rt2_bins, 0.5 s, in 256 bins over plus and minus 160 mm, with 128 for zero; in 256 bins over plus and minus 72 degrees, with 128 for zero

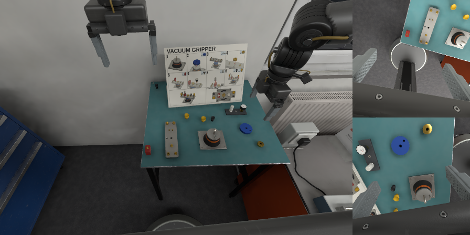R 500 -359 205, 0 0 -100, -100 -3 0, 110. L 491 77 421, 0 0 -100, 0 -100 0, 110. Base. Camera 127 -8 631, 63 -5 -78, -9 -100 0

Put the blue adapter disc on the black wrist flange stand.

0 130 125 121 128 128 138 0 128 128 128 128 128 128 0 128 128 128
